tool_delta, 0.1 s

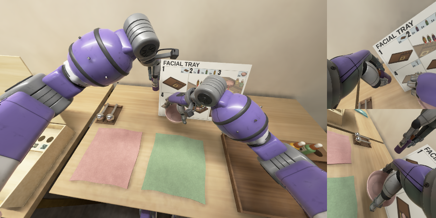R 53 401 303, 0 100 0, -66 0 75, 96, tips 15 -14 122, 21 97 125, 4 97 126, -13 95 122. L -32 289 399, 0 100 0, -5 0 -100, 24, tips 16 -27 125, 21 -65 125, 4 -67 125, -12 -62 122. Base. Head 3 51. Camera 520, 0 77 63, 100 0 0

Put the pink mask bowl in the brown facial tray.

R500499500500500500485t499518504i499491501m500494500r500498500 L501500500500500500485t501485496i500508498m500507498r500500500 B501481454
